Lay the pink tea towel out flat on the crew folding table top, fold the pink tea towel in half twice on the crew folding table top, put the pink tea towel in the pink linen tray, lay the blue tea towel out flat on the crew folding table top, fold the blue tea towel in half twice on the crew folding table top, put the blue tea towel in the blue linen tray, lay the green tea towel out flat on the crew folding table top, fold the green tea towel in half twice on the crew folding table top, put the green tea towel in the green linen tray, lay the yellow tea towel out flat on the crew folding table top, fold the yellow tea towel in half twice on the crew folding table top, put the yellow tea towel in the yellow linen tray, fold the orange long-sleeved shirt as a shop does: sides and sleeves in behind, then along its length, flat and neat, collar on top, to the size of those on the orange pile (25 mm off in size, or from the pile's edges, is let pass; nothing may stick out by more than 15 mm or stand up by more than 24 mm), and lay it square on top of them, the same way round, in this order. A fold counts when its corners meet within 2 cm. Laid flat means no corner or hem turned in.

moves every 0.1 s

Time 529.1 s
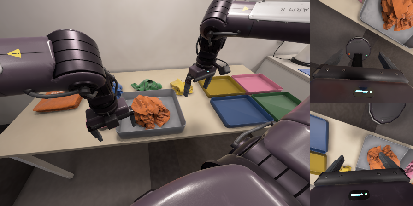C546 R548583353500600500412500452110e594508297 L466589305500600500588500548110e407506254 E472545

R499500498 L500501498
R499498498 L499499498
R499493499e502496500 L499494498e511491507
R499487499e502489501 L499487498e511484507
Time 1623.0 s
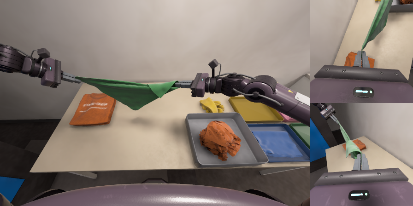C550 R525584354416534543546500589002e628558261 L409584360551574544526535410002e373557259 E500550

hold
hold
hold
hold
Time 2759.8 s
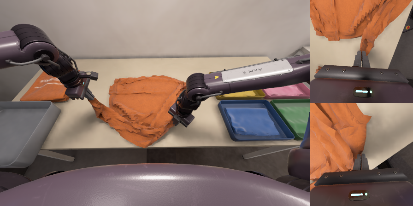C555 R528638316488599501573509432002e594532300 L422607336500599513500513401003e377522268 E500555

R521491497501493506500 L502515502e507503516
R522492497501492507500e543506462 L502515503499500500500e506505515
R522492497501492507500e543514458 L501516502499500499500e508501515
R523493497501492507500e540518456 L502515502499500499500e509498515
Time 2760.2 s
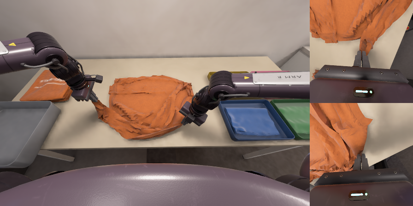C555 R537634315479598501578517440002e610535287 L423613337500599511500511401003e378525272 E500555

R524495497502492507500e535518455 L502516501499500500500e508502516
R524496495502492506500e529515455 L503516502499500499500e507507515
R522500495502492506500 L502516501499499498500e505507512
R521505497503492506500e519516461 L501515501499500496500
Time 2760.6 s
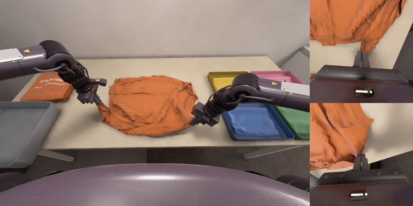C555 R548633314468595500583529452002e621541271 L425620338502600509501509400003e378529276 E500555

R521510497503492506500e516518463 L501515502500500495500e501508506
R521514496503492505500 L501516502500500494500e500512504
R521513497504492505500 L502515502500500494500e500511504
R521512496504492505500 L502514502501500494500e500510504
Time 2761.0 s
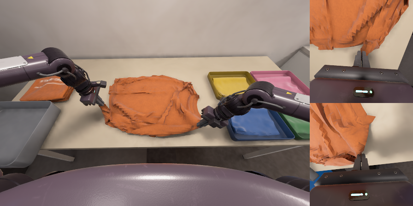C555 R558638312460591501585538464002e626547258 L426626340510599509501508400003e377534276 E500555

R521512496503492505500e506509475 L502514501500500494500e500510504
R518512496503493505500e504509480 L501513502500500495500e501509504
R513509497502495504500 L500510502500500496500
R508504499502497502500 L500506500
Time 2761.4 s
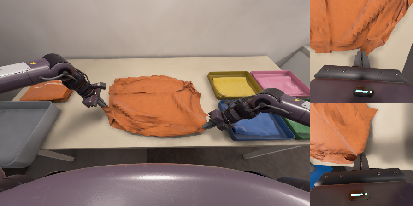C555 R565642311453588500585545474002e627549251 L427631341517598508502508400003e375538275 E500555

R503503498 L500503499
hold
L499501500
hold
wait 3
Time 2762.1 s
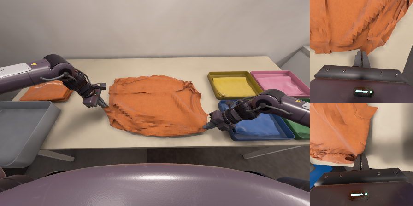C555 R566642311453588500585545474002e627549250 L427631341517598508502508400003e376539275 E500555

L498499496
R499500500500499500500 L498498492
R499500499 L497496485499500501500
L495494479498500501500
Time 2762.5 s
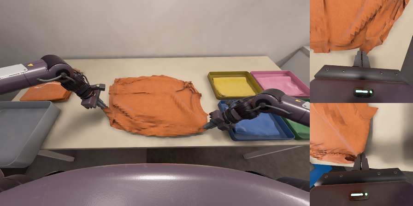C555 R566642311453588500586545475002e627549251 L426630337516598508502508400003e374539273 E500555

L494492476497501501500
L494492475497501501500
L495495474
L496499473498500500500
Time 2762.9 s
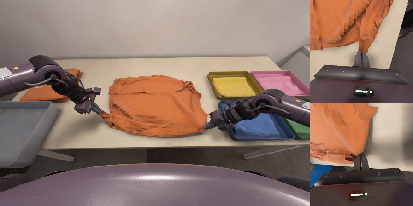C555 R566642311453588500586545475002e627549251 L424626327515599505501504400003e371540265 E500555

L497504473498500499500
L498508474498500497500
L497510474498501497500
L496511474498501497500
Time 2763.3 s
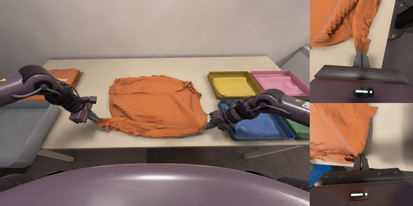C555 R566642311453588500586545475002e627549251 L424628317518598502501502400003e367544256 E500555

L496513475498500496500
L496515477499500495500
L496518480500500494500
L496521483500500493500
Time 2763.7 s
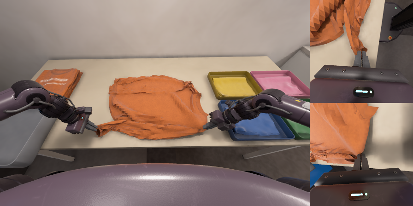C555 R566642311453588500586545475002e627549251 L422635306525597500500500400003e366549245 E500555

L496522485500500493500
L496520486500500494500
L497514489500500496500
L498508493500500497500
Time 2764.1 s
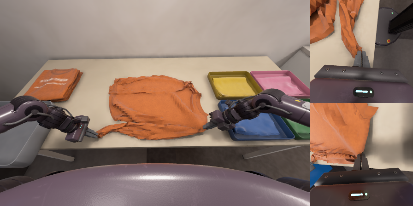C555 R566642311453588500586545475002e627549251 L421642300533594500500500400003e366552238 E500555

L498504497
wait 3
L499501499500500500512
hold
hold
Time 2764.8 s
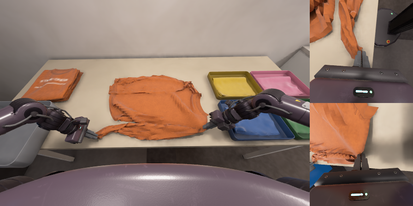C555 R566642311453588500586545475002e627549251 L421643300534594500500500400003e366552237 E500555

hold
hold
hold
L499501500500500500515
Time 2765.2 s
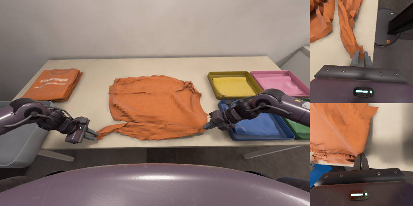C555 R566642311453588500586545475002e627549251 L421643300534594500500500400015e366552237 E500555

hold
hold
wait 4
L499502499
hold
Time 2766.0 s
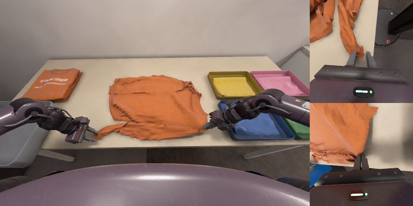C555 R566642311453588500586545475002e627549251 L421643300534594500500500400030e366552238 E500555

hold
hold
L499499500
L498496500
L495491500
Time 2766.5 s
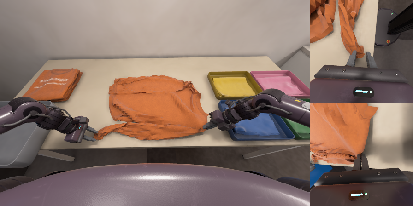C555 R566642311453588500586545475002e627549251 L421642300534594500500500400030e366552237 E500555

L493486499
L493483501
L494482503500501501504
L497483510500502504500
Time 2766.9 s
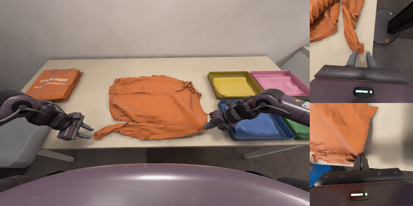C555 R566642311453588500586545475002e627549251 L418634301533595500500500400030e366553235 E500555

L501483517501503507503
L505484524501505509500
L507484528501506510500
L507484530501506511500
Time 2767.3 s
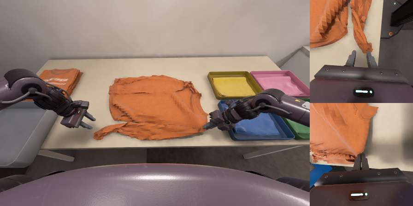C555 R566642311453588500586545475002e627549251 L420627311521598499493501400033e366547249 E500555

L507485529501505512503
L508485528501505511500e518474552
L507486525501505510500e521470546
L504490518501504507500e519474534
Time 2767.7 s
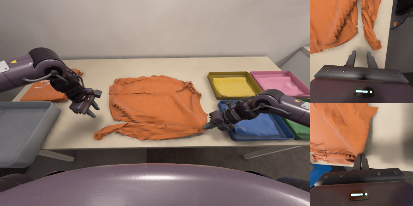C555 R566643311453588500586545475002e627549251 L424620324503600500484500401035e372538268 E500555

L501495510501502504500e514482521
L499499504
L499500501
L499501500500500500500
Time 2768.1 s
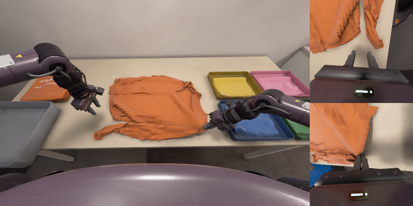C555 R566642311453588500586545475002e627549251 L425619326500600500483500401036e375534272 E500555

hold
hold
hold
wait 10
L500502499500498500500
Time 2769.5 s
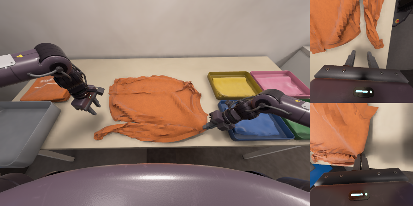C555 R566643311453588500586545475002e627549251 L425619326500600500483500401036e375534272 E500555

L502504500500496500500
L506508500500491499500
L509511501500487499500
L511513501500485499500
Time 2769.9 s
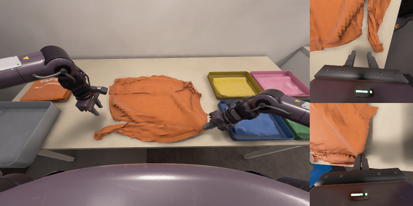C555 R566643311453588500586545475002e627549251 L427622327501600500496500400036e376535275 E500555

L513513501500483499500
L513514501500482499500
L514514502501483499500
L513514502501483499500
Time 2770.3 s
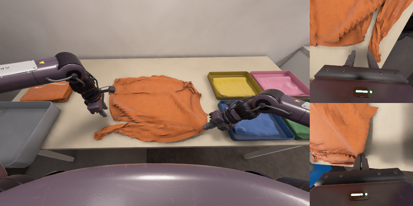C555 R566643311453588500586545475002e627549251 L434627328502600500522500402036e378537280 E500555

L513513502500483499500
L512513501500484499500e513499517
L511512501501486499500
L508509500500490499500
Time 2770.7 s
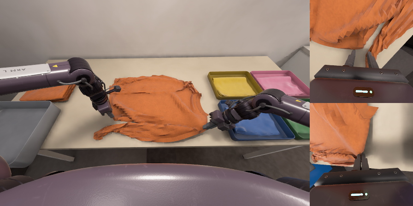C555 R566642311453588500586545475002e627549251 L439632328502600501543500410036e381538284 E500555

L505506500500494499500
L501503499500497500500
hold
hold
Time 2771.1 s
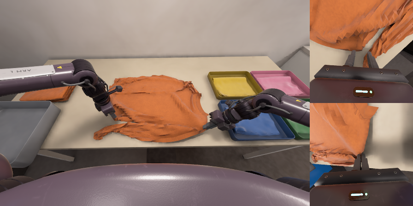C555 R566642311453588500586545475002e627549251 L441633329503600501550500414036e382538285 E500555

hold
L499504500500498500500
L498508500500496500503
L498515498500493500500
L497520497500490500497
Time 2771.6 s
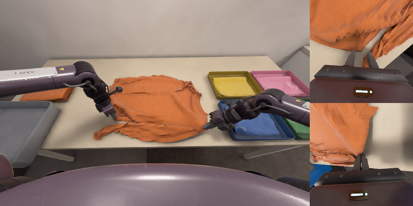C555 R566642311453588500586545475002e627549251 L441637328502600501556500417036e382540286 E500555

L497523498500489500500
L497524498500489501496
L498522498500490501500
L498518498500493500500
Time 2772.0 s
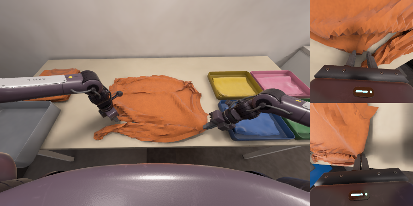C555 R566642311453588500586545475002e627549251 L440646328501600501568500427032e384545288 E500555

L499513499500496500500
L498509499e508499509
L498506499
L498506499
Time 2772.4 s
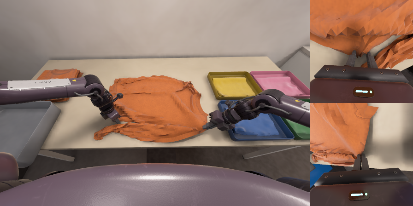C555 R566643311453588500586545475002e627549251 L440651328501600501571500430032e384547289 E500555

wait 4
L498506499
hold
L498507499
L498508499
hold
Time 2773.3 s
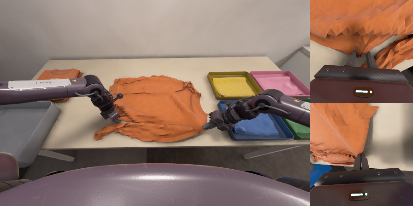C555 R566643312453588500586545475002e627549252 L440651329500600502571501430031e384547290 E500555

L498509499
hold
hold
L498509499499500499495
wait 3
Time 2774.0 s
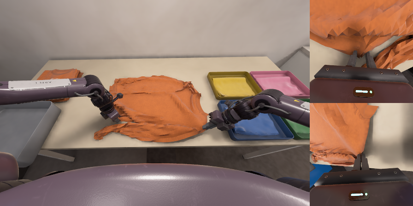C555 R566643312453588500586545475002e627549252 L439651329500600502571502430026e384547290 E500555

hold
hold
L500509497499501499496
L500509498
L501509498498500499494
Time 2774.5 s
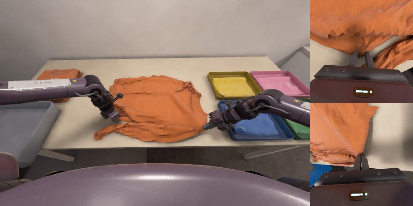C555 R566643312453588500586545475002e627549252 L440651329500600503571502430023e384547290 E500555

hold
L501509498498501498495
L501509498
L501509498499500499496
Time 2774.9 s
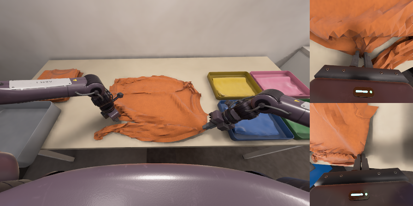C555 R566643312453588500586545475002e627549252 L440651330501600502571501430014e385547290 E500555

L501508499
L502508499499501499496
hold
L501508499
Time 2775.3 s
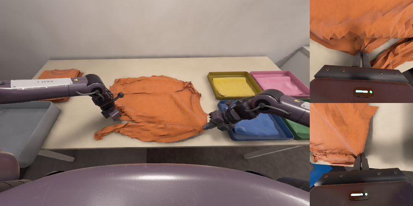C555 R566643311453588500586545475002e627549252 L441651330501600502571501430005e385547290 E500555

L501508499
R499501500 L501508500
L501509500499500499500
hold
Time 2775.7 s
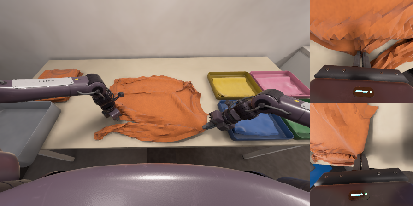C555 R566643312453588500586545475002e627549252 L441651331501600502571501430005e386547291 E500555

hold
L500509499
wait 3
L499505499
L498499499
L496489499
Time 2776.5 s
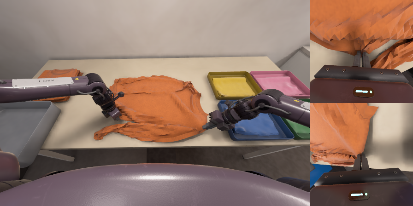C555 R566643312453588500586545475002e627549252 L441650330501600501571500430005e386547291 E500555

L495477498
L493471496500501500500
L491470495500502500500e498482495
L489470494499503500500
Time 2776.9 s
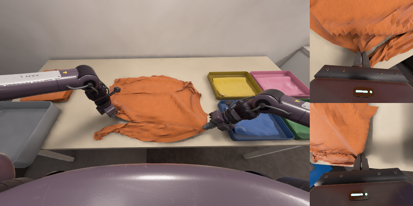C555 R566643311453588500586545475002e627549251 L439638329501600501570500429004e382541286 E500555

L487470493499503501500
L486471492499503501500
L486472491500503500500e498480491
L487472492500504500500e499479491
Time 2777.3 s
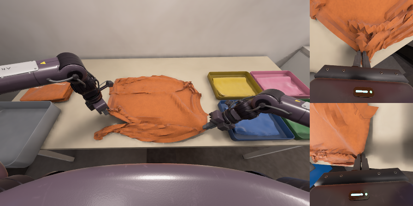C555 R566643311453588500586545475002e627549251 L433625326501600501567500425004e378536278 E500555

L490472494501504501500e501480493
L493471497502504501500e503480495
L496469501503505500500e504477495
L497470502504505500500e505476496
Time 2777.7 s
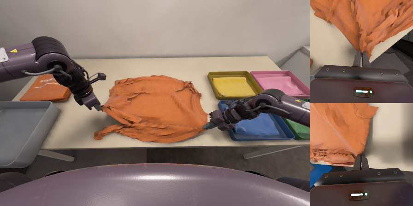C555 R566642311453588500586545475002e627549251 L431613325500600503562502422004e376528272 E500555

L497472502504504500500e505480498
Re501502496 L498479502503503500500e506484501
L499488501e508487503
L499495500e508489506
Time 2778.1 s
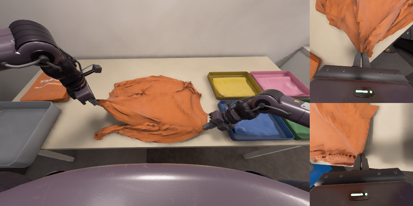C555 R566643311453588500586545475002e627550251 L430602326500600508558507419004e376524269 E500555

hold
hold
hold
hold
hold
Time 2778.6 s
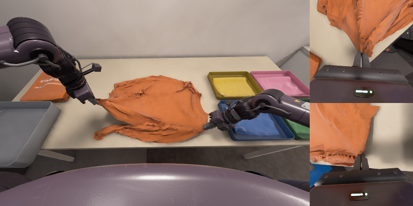C555 R566643311453588500586545475002e627550251 L431601326500600508558506419004e376524269 E500555

hold
hold
L496504498
L494510497
L492518495
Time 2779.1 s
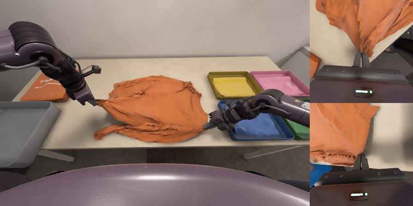C555 R566643311453588500586545475002e627550251 L429604325500600508558506419004e375525268 E500555

L490525494
L489529493
L488531492
L488531492501500500500
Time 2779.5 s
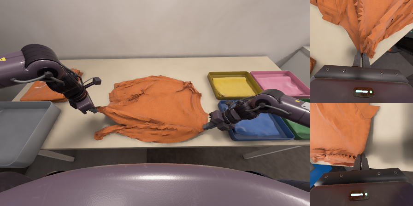C555 R566643311453588500586545475002e627550251 L425617323500600508558506419004e373531266 E500555

L488530493
L490530495
L492531497e501511508
L493530499e501513509
